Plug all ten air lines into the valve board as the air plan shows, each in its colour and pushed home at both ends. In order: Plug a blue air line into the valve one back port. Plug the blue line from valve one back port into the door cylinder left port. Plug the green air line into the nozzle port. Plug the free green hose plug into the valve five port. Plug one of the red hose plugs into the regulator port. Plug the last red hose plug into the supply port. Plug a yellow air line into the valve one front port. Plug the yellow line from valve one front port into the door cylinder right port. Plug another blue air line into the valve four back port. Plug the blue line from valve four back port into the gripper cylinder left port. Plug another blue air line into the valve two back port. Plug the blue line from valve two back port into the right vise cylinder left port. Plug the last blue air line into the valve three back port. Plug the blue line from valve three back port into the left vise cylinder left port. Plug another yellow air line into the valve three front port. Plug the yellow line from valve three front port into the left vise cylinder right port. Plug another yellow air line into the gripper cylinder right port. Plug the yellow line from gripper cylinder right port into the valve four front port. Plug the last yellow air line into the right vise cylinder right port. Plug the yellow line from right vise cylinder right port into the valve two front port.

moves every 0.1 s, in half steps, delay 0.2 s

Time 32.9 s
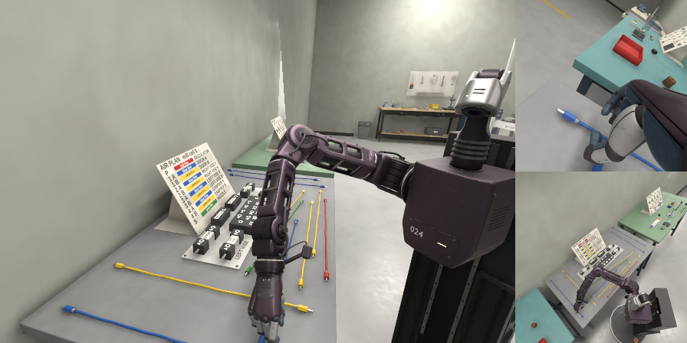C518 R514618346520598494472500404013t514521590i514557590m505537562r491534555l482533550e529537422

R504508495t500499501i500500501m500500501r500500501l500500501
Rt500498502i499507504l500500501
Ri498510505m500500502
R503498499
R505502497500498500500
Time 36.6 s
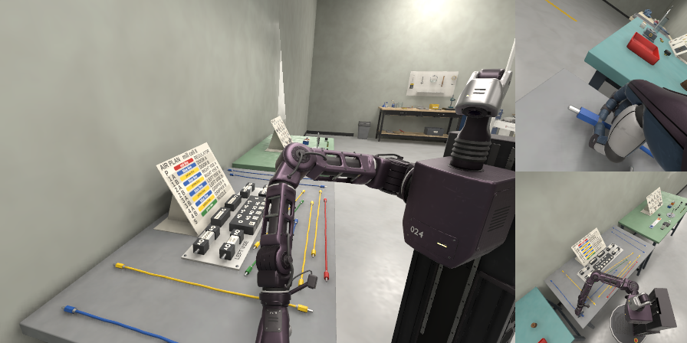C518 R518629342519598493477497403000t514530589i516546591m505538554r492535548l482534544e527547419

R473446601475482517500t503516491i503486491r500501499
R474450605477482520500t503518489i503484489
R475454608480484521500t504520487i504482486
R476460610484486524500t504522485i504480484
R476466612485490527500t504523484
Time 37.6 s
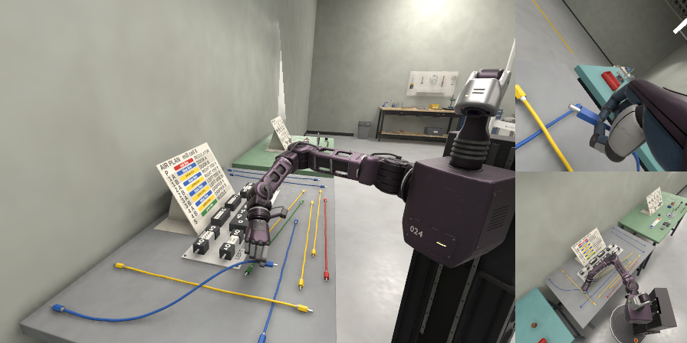C518 R504608391488593465507466406000t514531590i516546591m505537553r492536547l482535543e543558479

R482496612504512533500
R480494613506514533500
R480492611510516533500
R480490611511518531500
R479486609514522528500
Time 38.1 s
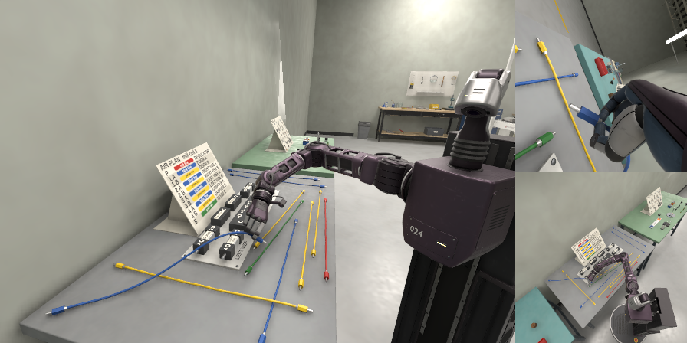C518 R498607419459586469509470405000t514531590i516546591m505537553r492536547l482535543e562561496

R479484609515524526500
R477482608517526525500e559510519
R477484608517526525500
R477490608520526523500
R477498608520526523500
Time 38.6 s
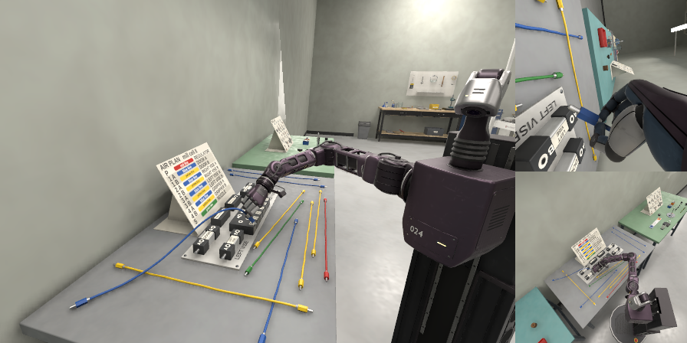C518 R492603447436576488497482402000t514531590i516546591m505537553r492536547l482535543e578562503

R478508606520526521500
R478518600521524520500
R482524587520520517500
R486524563515514513500
R492516537508508507500
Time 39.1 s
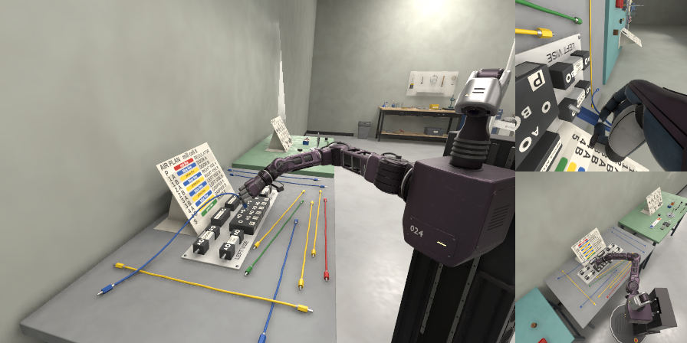C518 R486603475423562514478495403000t514531590i516546591m505537553r492536547l482535543e586563506

R497508516
hold
hold
R501498496502500501500
hold
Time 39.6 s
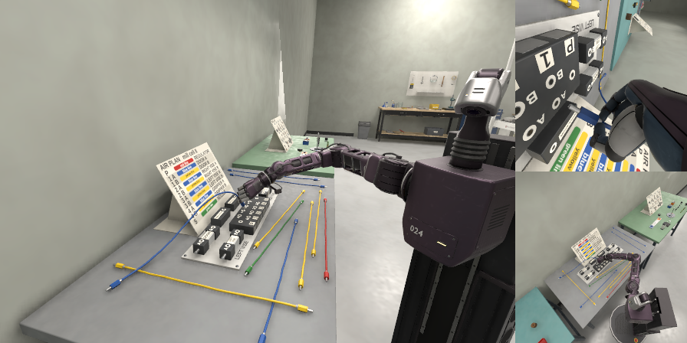C518 R484607485421556523472500404000t514531590i516546591m505537553r492536547l482535543e587565506

hold
hold
hold
R499498497
R497498495
hold
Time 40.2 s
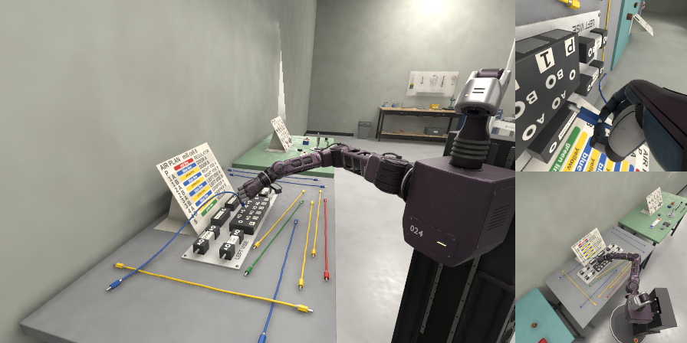C518 R484607484420556523472501404000t514531590i516546591m505537553r492536547l482535543e587564506

hold
hold
R493506496499500502500
R485514495500500506500
R477522492502500507500
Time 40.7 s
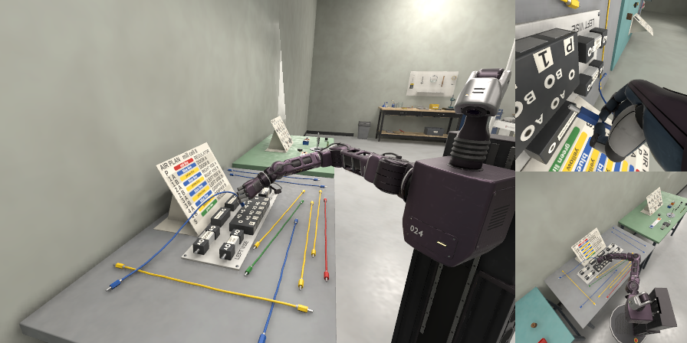C518 R483607484420556523472501404000t514531590i516546591m505537553r492536547l482535543e587564506

R477526492502500507500
R485522493
R494514494
R501506496
hold
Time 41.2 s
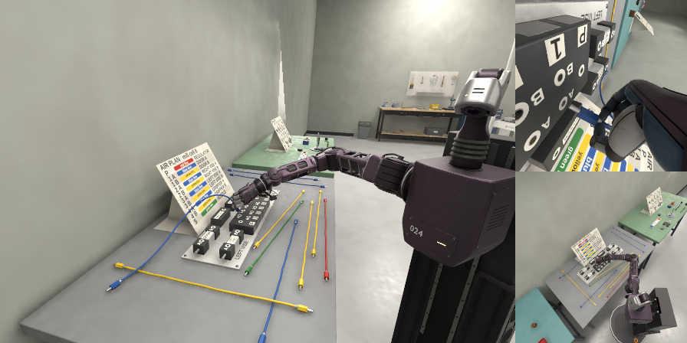C518 R478612483418552524472500404000t514531590i516546591m505537553r492536547l482535543e583568504

hold
hold
R501504498
R501510498
R501508498
R503504497
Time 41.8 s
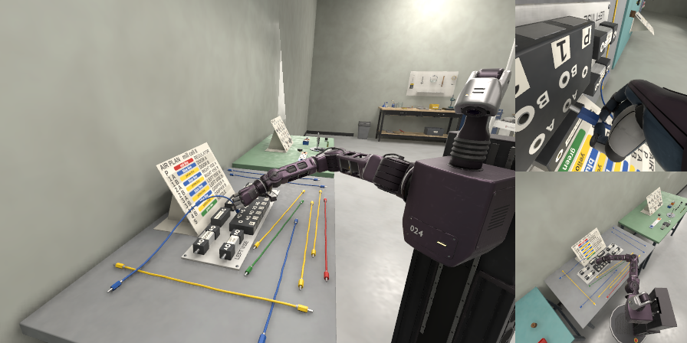C518 R478613483418552524472500404000t514531590i516546591m505537553r492536547l482535543e582568504

R507500498
R509498499
R511498499
R513498498499500497500
R515498499
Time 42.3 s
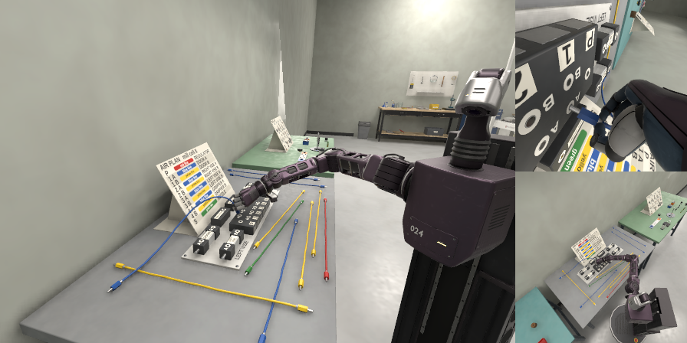C518 R479614483418552524472500404000t514531590i516546591m505537553r492536547l482535543e583569504

R515498499499500496500e514504502
R515500499499500496500e509498503
R515502499498500493500e508494503
R511504497e504496501
R507506498e506506500
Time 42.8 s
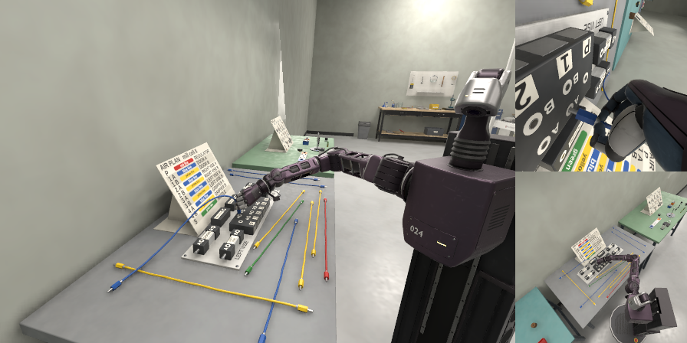C518 R482613483419554523472500404000t514532590i516546591m505537553r492536547l482535543e585568505

R505508497e500504500
Re500502500
hold
hold
hold
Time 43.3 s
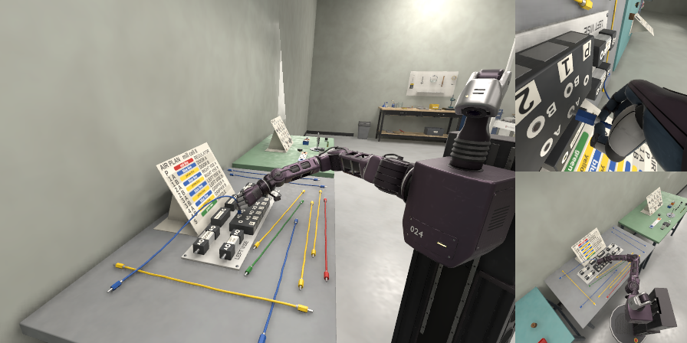C518 R483613483420555523472499404000t514532590i516546592m505537553r492536547l482535543e586568505

R508508501t505524481i506477480
R509510503t505525480i506476479
R509516503
R504516501
R504520499
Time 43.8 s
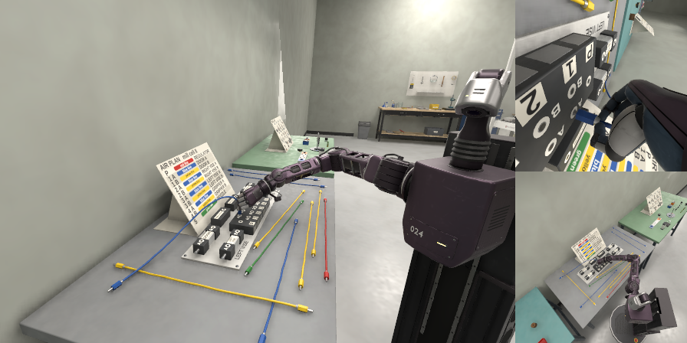C518 R483614484420555523472499404000t514532590i516546592m505537553r492536547l482535543e586568505

R504524499
hold
hold
hold
hold
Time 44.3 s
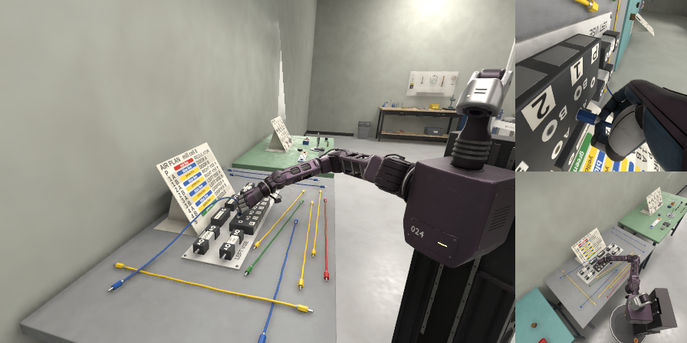C518 R483616484420555523472499404000t513533590i515547592m505537553r492536547l482535543e586570505

hold
hold
hold
hold
R506510500t506525480
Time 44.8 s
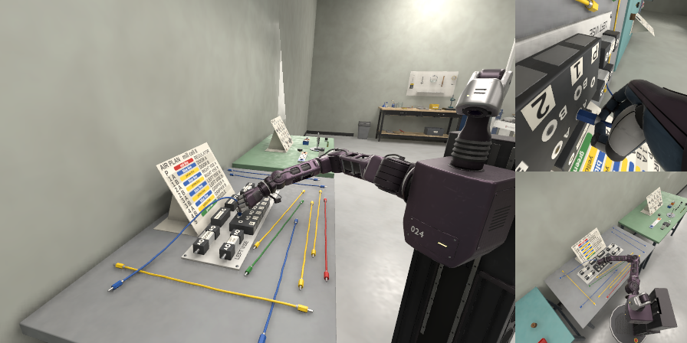C518 R483616484420555523472499404000t513533590i515547592m505537553r492536547l482535543e586570505

R506504500t505520485i505479484m500500501r500499501l500500501
R504502499t503507496i502492494m500500505r500500503l500500502
R504500499t501494500i499505499r500498507l501498506
R504500499t501491500i499508499m500499508r500499505l500499503
R504498499t500490501i498508500l500499502
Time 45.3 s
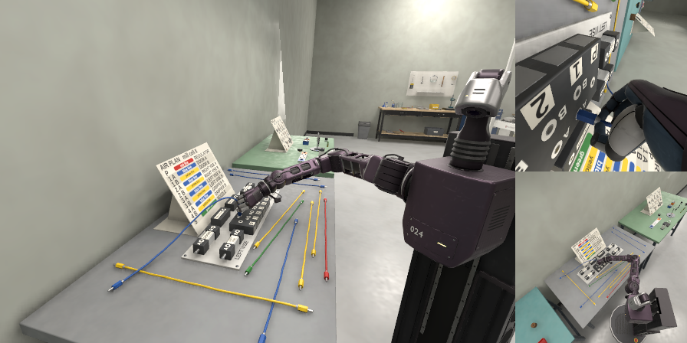C518 R483616484420556523472499404000t514532590i516547592m505537556r492536549l481535545e586569505

R508490496t500494500i499507500m500500502r500500502l500500501
R515482494t500498500i500502500m500500501r500499502l501499503
R533472496t500501500i500499500r500500502
R549460499t500501500m500500501r500500501l500500501
R563446508e566478509
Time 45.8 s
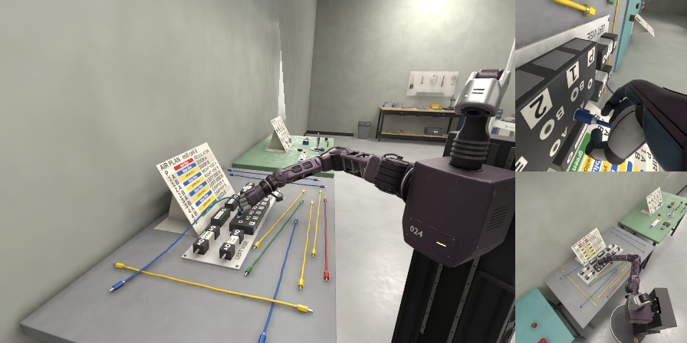C518 R486614484420556523472500404011t514523590i514557591m505536562r492534555l482533549e588568506

R571440515e582486506
R573440520
R570444519
R554456514500500500500
R537468510
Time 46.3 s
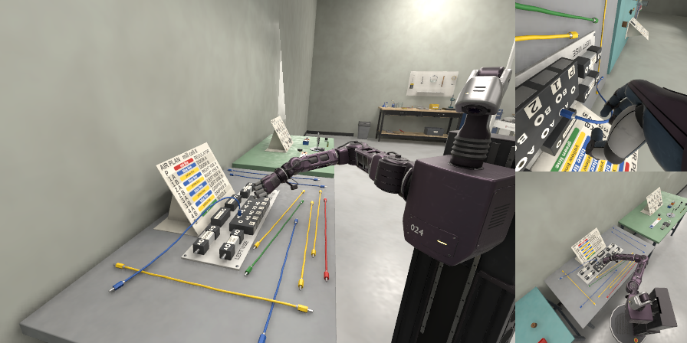C518 R502601487420556523472500404009t514524590i514555591m505536562r492534555l482533550e604563507

R518484504
hold
hold
R499500497
hold
B504501500
